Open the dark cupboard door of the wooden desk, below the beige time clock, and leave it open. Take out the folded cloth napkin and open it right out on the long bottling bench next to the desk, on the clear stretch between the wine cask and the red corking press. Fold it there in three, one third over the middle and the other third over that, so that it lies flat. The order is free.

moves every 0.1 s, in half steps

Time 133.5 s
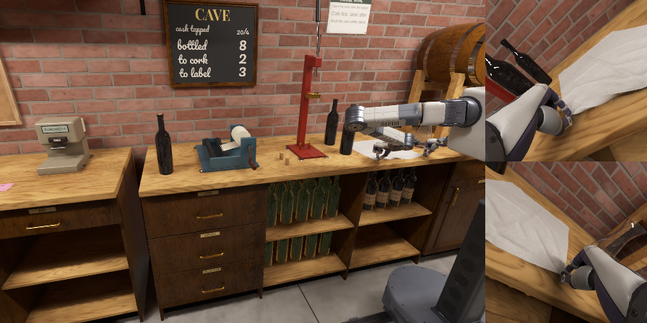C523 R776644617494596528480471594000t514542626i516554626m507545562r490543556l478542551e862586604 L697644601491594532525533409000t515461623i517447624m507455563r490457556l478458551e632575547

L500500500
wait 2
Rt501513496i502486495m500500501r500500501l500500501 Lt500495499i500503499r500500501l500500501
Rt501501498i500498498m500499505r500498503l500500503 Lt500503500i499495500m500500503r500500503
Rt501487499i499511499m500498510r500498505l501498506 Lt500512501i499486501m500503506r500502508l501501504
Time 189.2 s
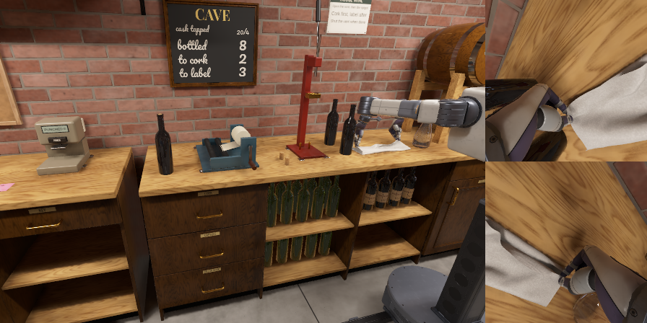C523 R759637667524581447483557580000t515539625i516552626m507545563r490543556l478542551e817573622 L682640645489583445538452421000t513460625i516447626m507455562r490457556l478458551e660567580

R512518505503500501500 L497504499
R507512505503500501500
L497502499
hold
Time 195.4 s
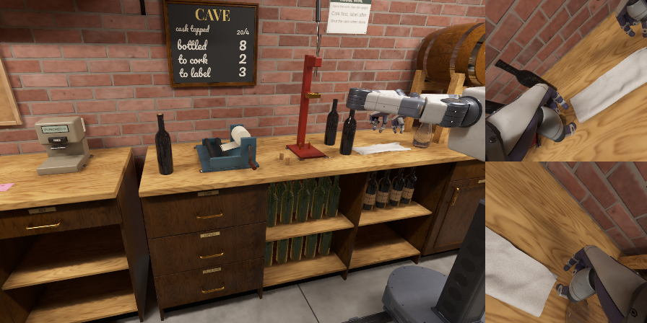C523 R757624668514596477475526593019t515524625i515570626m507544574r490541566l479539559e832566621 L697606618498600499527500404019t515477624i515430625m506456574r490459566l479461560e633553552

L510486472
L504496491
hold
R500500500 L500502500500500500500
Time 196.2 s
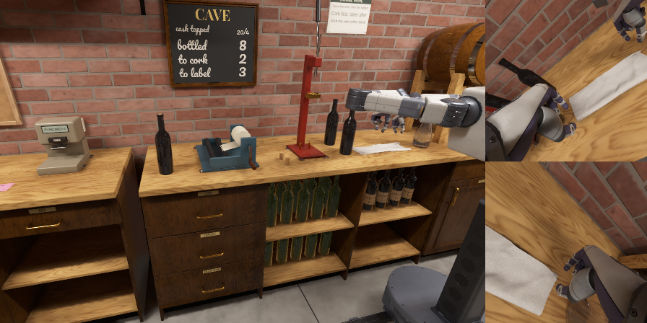C523 R757623666513597479475524594019t515524625i515570626m507544574r490541566l479539559e833566621 L698605615500600501526500403019t515477624i515430625m506456574r490459566l479461560e631553549

R522466442511500508500e554484488
R526458424514500509500e563482483
R528454416516500510500e566478479
R528456416516500510500 L500500500
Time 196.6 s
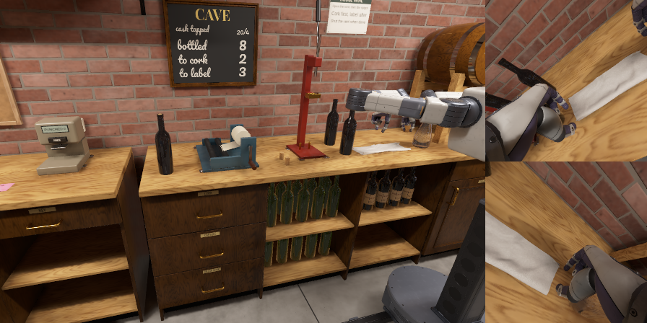C523 R762614651507599489474512596019t515524625i515570626m507544574r490541566l479539559e846563617 L698605615500600501526500403019t515477624i515430625m506456574r490459566l479461560e631553549

R528454418514500511500
R526456419514502509500
R521462433511502508500
R515472450507500505500
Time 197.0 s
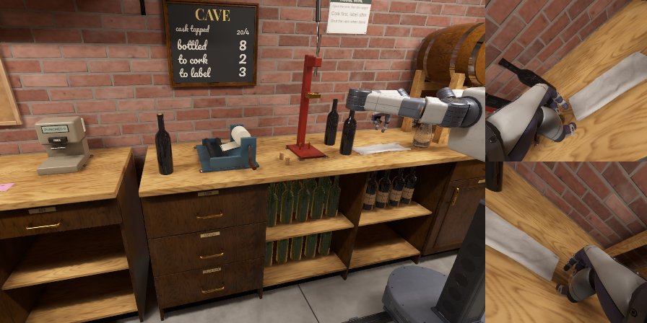C523 R767606636500600499474501597019t515524625i515570626m507544574r490541566l479539559e856560613 L698605615500600501526501403019t515477624i515430625m506456574r490459566l479461560e631553549

R508486476504500503500
hold
R500502500
hold
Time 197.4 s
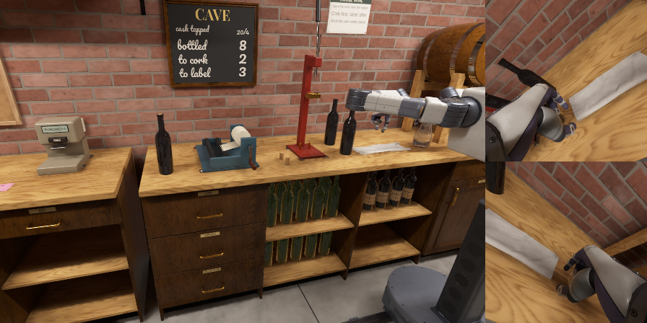C523 R767605634499600500474500597019t515524625i515570626m507544574r490541566l479539559e858560612 L698605616500600501526500403019t515477624i515430625m506456574r490459566l479461560e631553549

hold
R500500500
hold
hold
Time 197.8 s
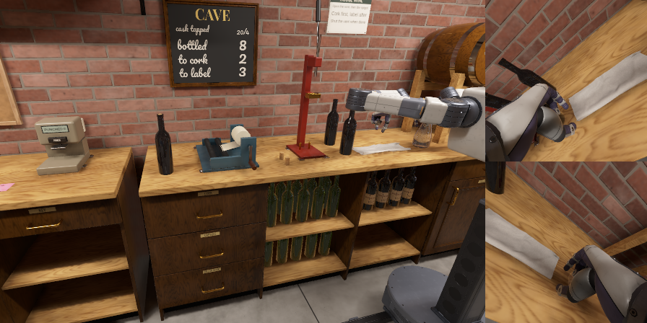C523 R767605634500600500474500597019t515524625i515570626m507544574r490541566l479539559e858560612 L698605615500600501526500403019t515477624i515430625m506456574r490459566l479461560e632553549

hold
hold
hold
hold
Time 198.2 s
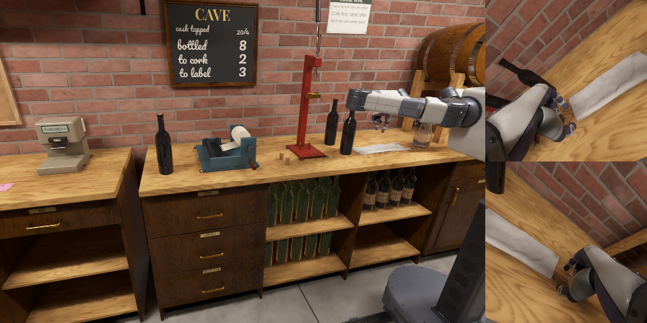C523 R767605634500600500474500597019t515524625i515570626m507544574r490541566l479539559e858560612 L698605615500600501526500403019t515477624i515430625m506456574r490459566l479461560e632553549

hold
hold
hold
hold
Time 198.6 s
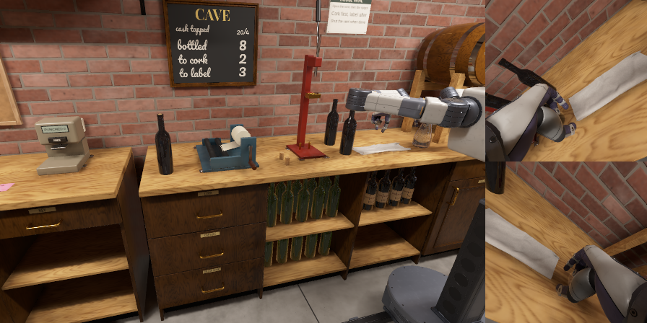C523 R767605634500600500474500597019t515524625i515570626m507544574r490541566l479539559e858560612 L698605615500600501526500403019t515477624i515430625m506456574r490459566l479461560e632553549

done
